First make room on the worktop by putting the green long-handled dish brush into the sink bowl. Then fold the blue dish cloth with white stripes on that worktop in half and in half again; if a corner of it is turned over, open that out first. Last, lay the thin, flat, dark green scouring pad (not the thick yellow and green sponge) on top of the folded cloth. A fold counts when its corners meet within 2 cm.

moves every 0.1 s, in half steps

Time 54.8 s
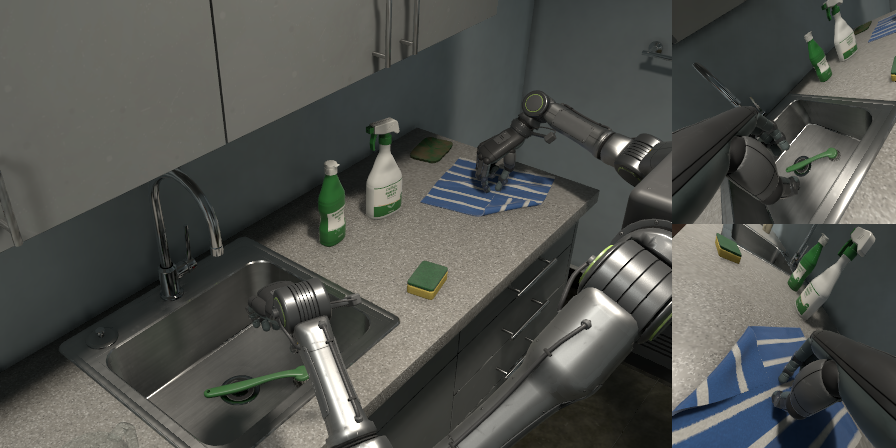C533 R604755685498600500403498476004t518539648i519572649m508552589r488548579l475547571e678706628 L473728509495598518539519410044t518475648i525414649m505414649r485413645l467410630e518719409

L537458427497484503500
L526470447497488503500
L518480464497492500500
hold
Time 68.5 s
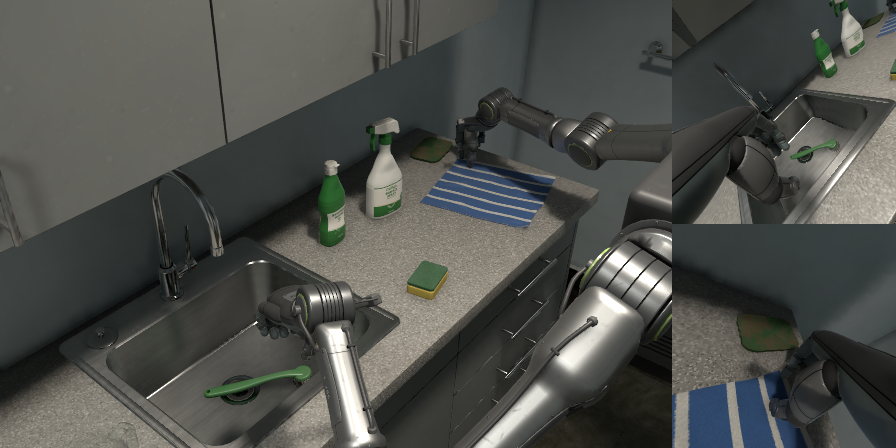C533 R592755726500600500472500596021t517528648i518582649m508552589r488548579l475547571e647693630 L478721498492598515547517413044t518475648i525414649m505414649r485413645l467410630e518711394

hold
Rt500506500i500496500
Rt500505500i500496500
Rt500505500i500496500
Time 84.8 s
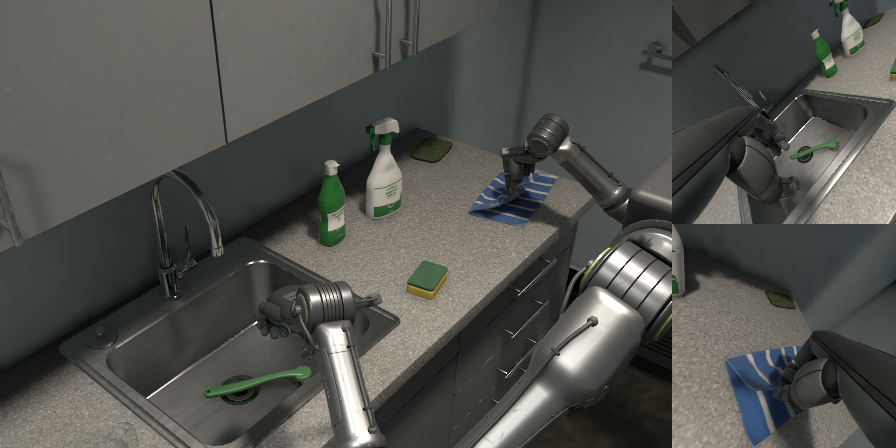C533 R610743658500600500483500599000t518547649i520561650m508554575r488551567l474549561e681734601 L478721498492598515547517413044t518475648i525414649m505414649r485413645l467410630e518711395

R504520487
R505530480
R507532476
R508534474
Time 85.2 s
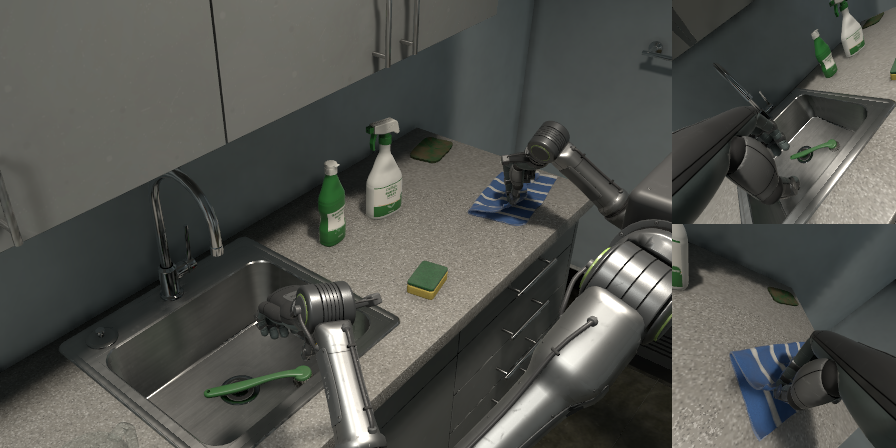C533 R610748656500600500483500599000t518547649i520561650m508554575r488551567l474549561e682737597 L478721498492598515547517413044t518475648i525414649m505414649r485413645l467410630e518711395

R508534477
R507528481
R507522484
hold
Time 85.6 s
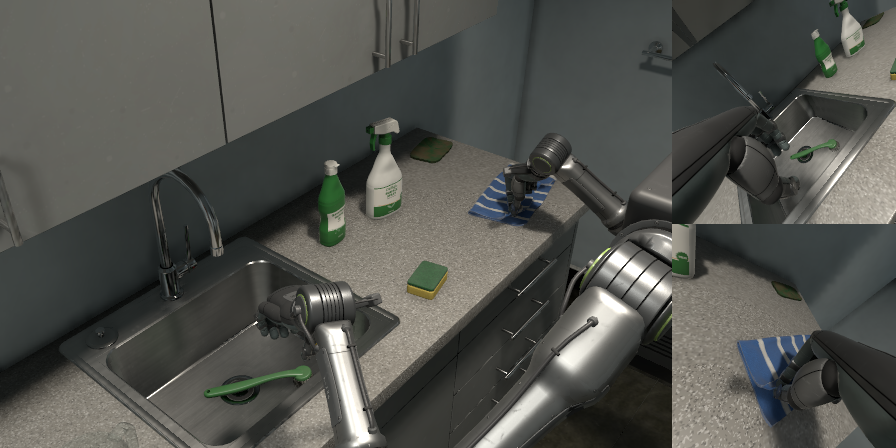C533 R611753652500600500483500599000t518547649i520561650m508554575r488551567l474549561e683741591 L478721498492598515547517413044t518475648i525414649m505414649r485413645l467410630e518711395

R504506496
hold
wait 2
Ri503485494
Rt501511496i502491497m500499503r500499502l501499502
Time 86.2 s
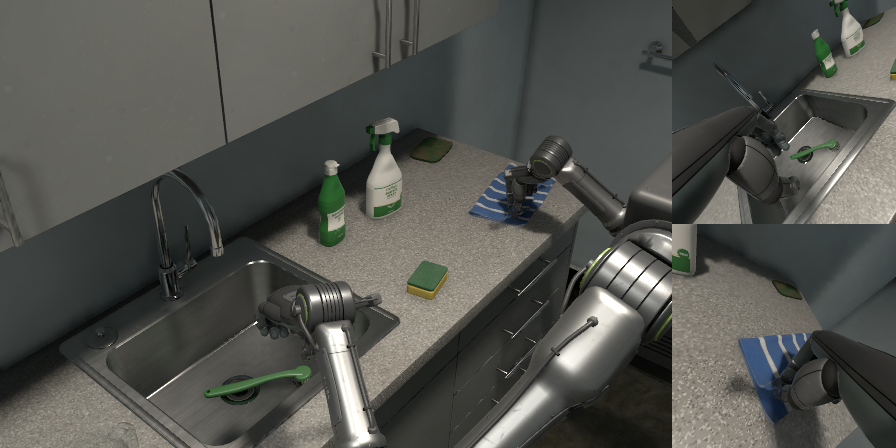C533 R611754652500600500483500599000t518547649i520561650m508554575r488551567l474549561e683741590 L478721498492598515547517413044t518475648i525414649m505414649r485413645l467410630e518711395

Rt500499498i500503499m500498509r500499505l501499504
Rt500491499i498513500m500500509r500496508l501497507
Rt500490500i498513500m500498510r500498509l501498508
Rt500490501i498511500m499500506
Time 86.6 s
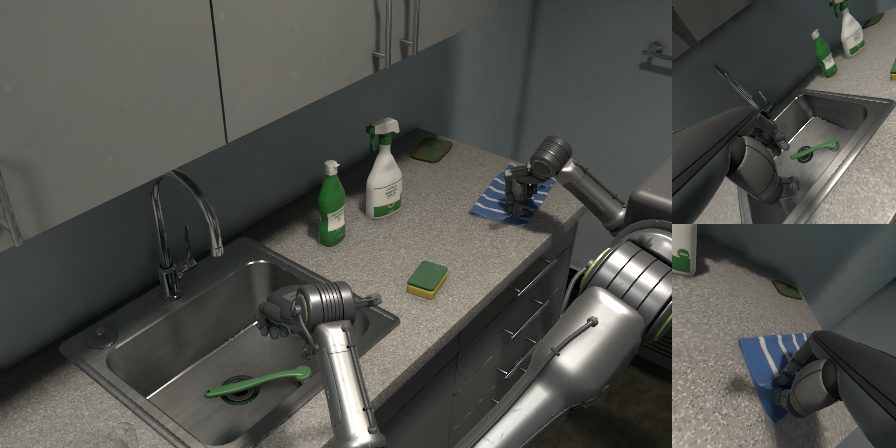C533 R611754652500600500483500599003t518541648i519571649m508553584r488548575l475546568e683741590 L478721498492598515547517413044t518475648i525414649m505414649r485413645l467410630e518711395

Rt499496501i499503500l500500502
Rt500499500r500500502l500500501
R503494500t500501500i500499500
R503478500
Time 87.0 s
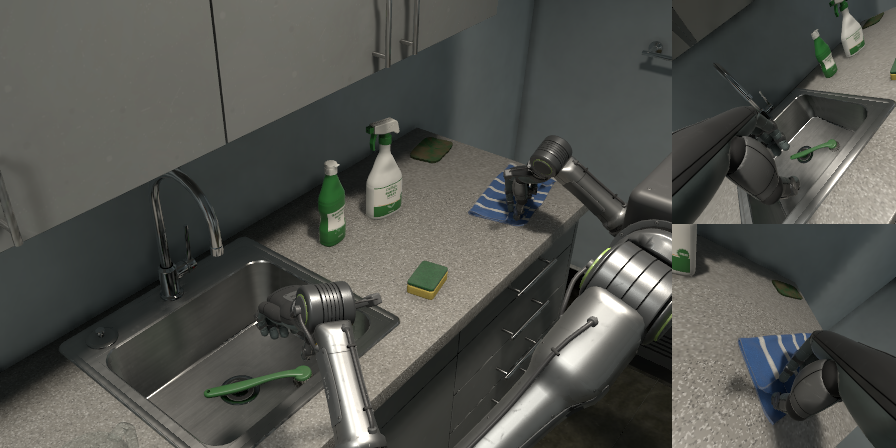C533 R611753652500600500483500599008t518537648i518574649m507552588r488548579l475546571e683741590 L478722498492598515547517413044t518475648i525414649m505414649r485413645l467410630e518711395

R501458501
R502444507500496500500
R503442514500488500500
R503454517500476500500
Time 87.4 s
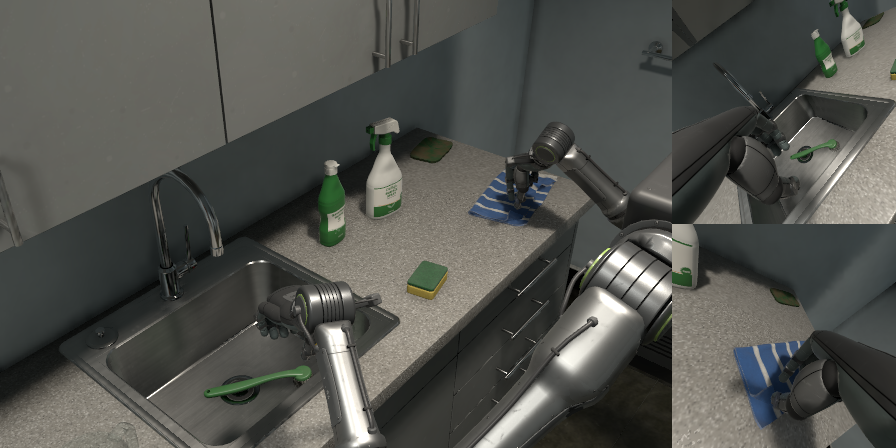C533 R611745653500600501479499598008t518538648i518574649m507552588r488548579l475546571e683737596 L478722498492598515547517413044t518475648i525414649m505414649r485413645l467410630e518711395

R505470518500466500500
R503480517501458501500
R503484517501454501500
R505486518500454503500
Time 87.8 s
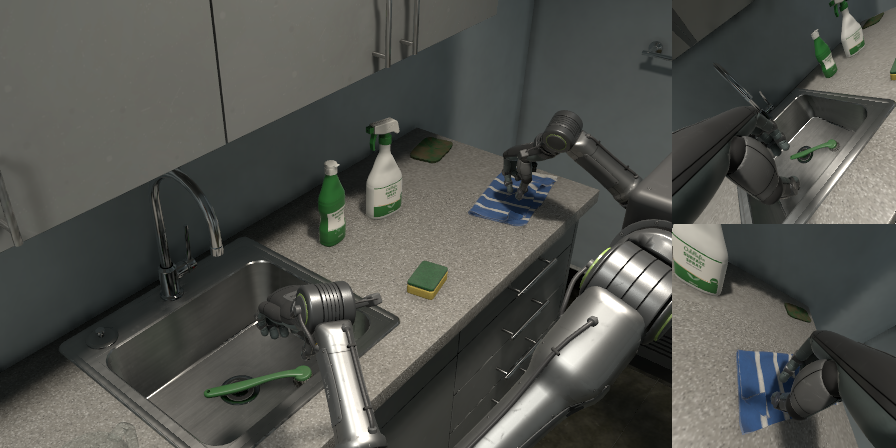C533 R611741656500600501455499589008t518538648i518574649m507552588r488548579l475546571e691731604 L478721498492598515547517413044t518475648i525414649m505414649r485413645l467410630e518711395

R505488521500454503500
R505490521500454503500
R503490523500454503500
R505490524501454501500
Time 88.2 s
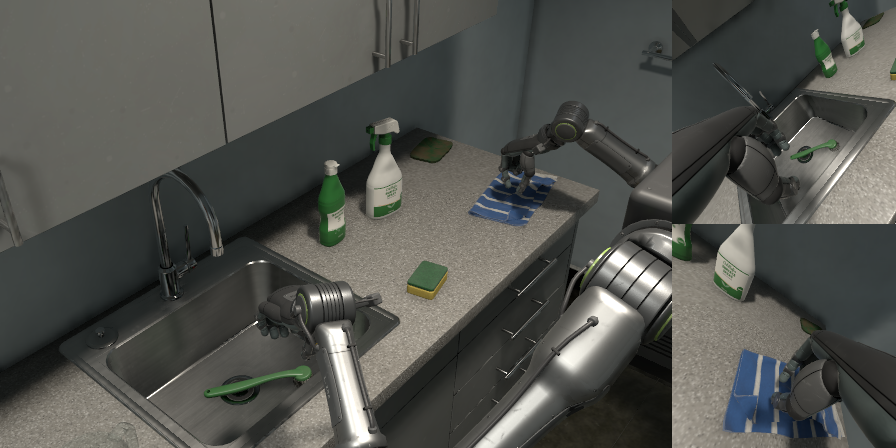C533 R611739660499600501432499573008t518538648i518574649m507552588r488548579l475546571e701724611 L478721498492598515547517413044t518475648i525414649m505414649r485413645l467410630e518711395

R505488524501454501500
R503488523500454503500
R503488523500454503500
R503490523500458503500
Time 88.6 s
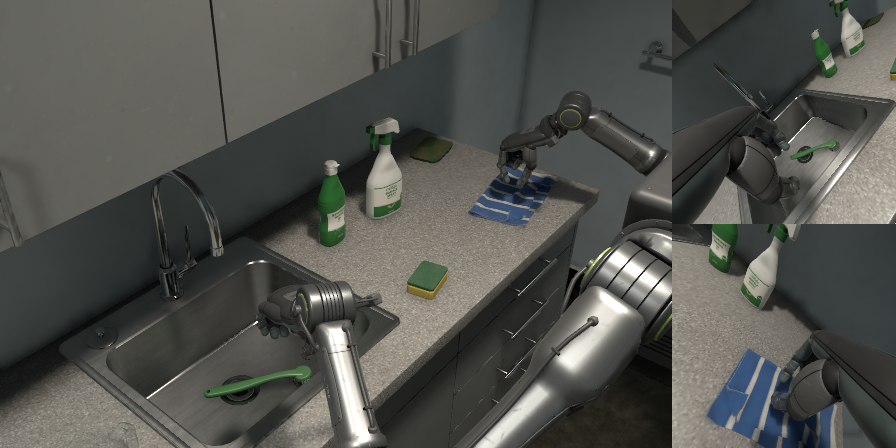C533 R612737665499600501414498551008t518538648i518574649m507552588r488548579l475546571e706716616 L478721498492598515547517413044t518475648i525414649m505414649r485413645l467410630e518711395

R503492520500464503500
R502494513500474503500
R502494507501484501500
R501496501501492501500
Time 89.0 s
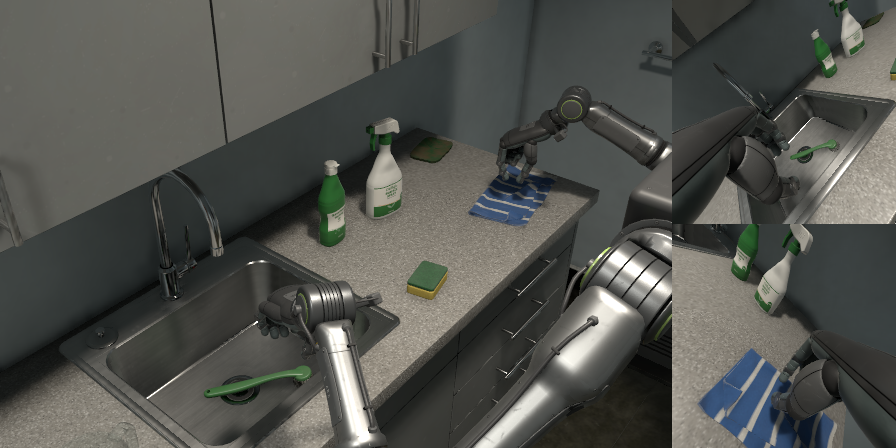C533 R612737667498600501407497538008t518538648i518574649m507552588r488548579l475546571e707712619 L478721498492598515547517413044t518475648i525414649m505414649r485413645l467410630e518711395

hold
hold
hold
R500502497500494500500
R499506496500486500500
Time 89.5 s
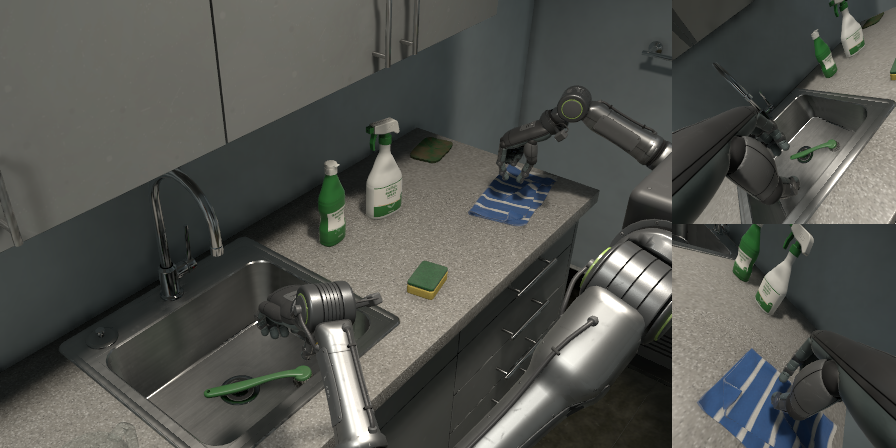C533 R612737667497600501407497536008t518538648i518574649m507552588r488548579l475546571e708712620 L478721498492598515547517413044t518475648i525414649m505414649r485413645l467410630e518711395

R496512493500474500500
R493518490500466500500
R491522489500460500500
R491524489500456500500
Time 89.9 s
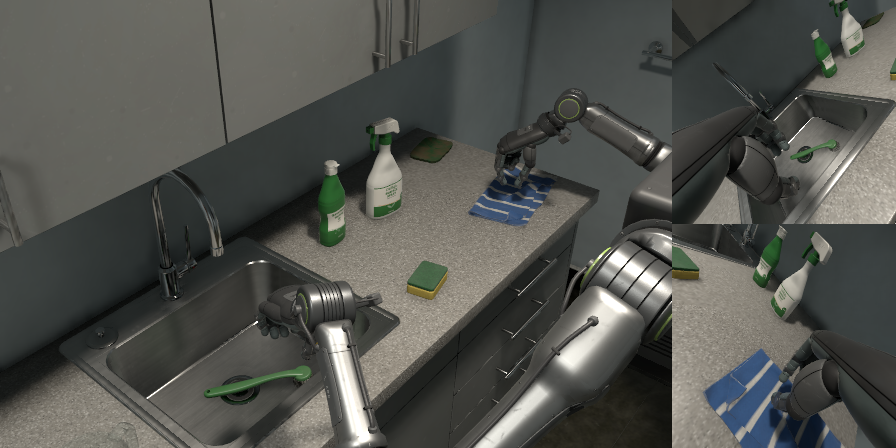C533 R611740666497600501402497518008t518538648i518574649m507552588r488548579l475546571e705712620 L478721498492598515547517413044t518475648i525414649m505414649r485413645l467410630e518711395

R491524489500456500500
R491524489500456500500
R491526489500456500500
R490526487500454500500
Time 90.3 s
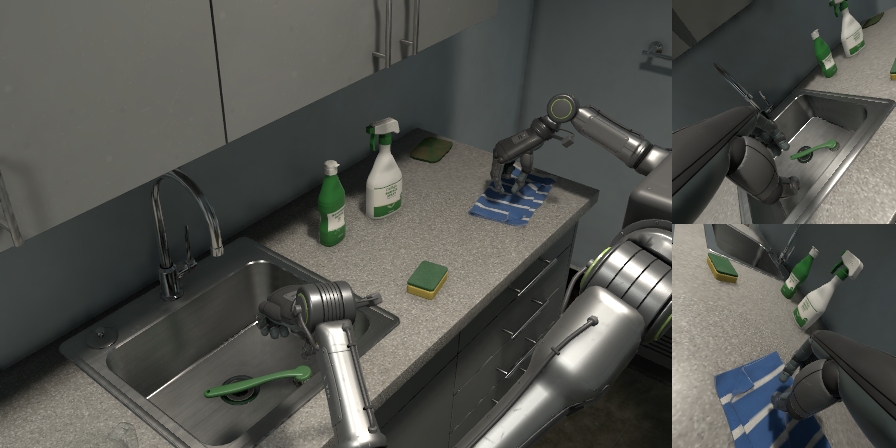C533 R609745664497600500400497491008t518538648i518574649m507552588r488548579l475546571e700714620 L478721498492598515547517413044t518475648i525414649m505414649r485413645l467410630e518711395

R491522489500458500500
R494522489500462500500i501500500
R498528487499476499500
R503532483499486499500
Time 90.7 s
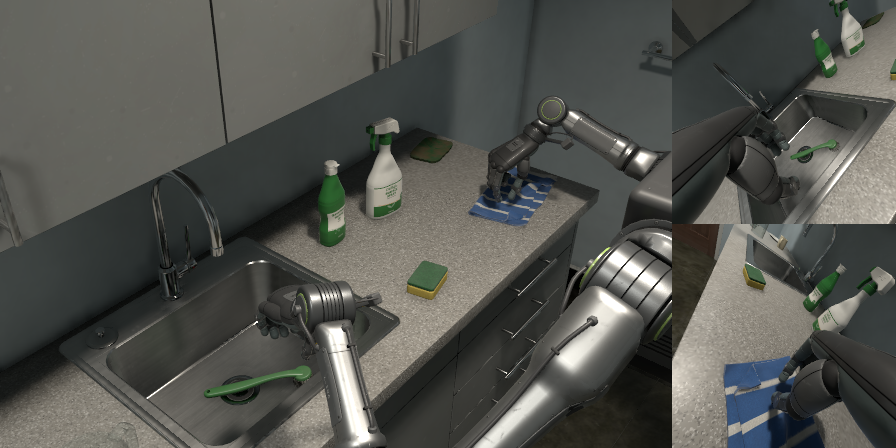C533 R607750662497600500405497468008t518538648i519574649m507552588r488548579l475546571e693715621 L478721498492598515547517413044t518475648i525414649m505414649r485413645l467410630e518711395

R508530477
R512520470i499500500
R514510466
R513502463
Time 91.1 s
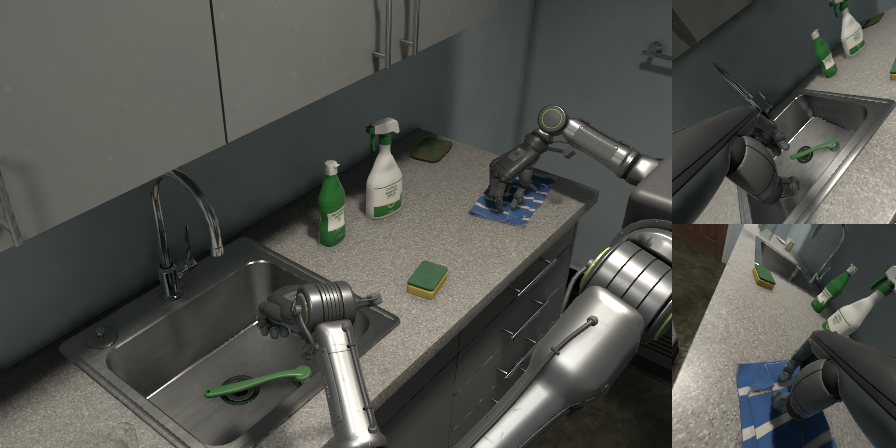C533 R609754658498600499406498466008t518538648i519574649m507552588r488548579l475546571e695718618 L478721498492598515547517413044t518475648i525414649m505414649r485413645l467410630e518711394

R513500463
R513498463
R515500464
R515500464
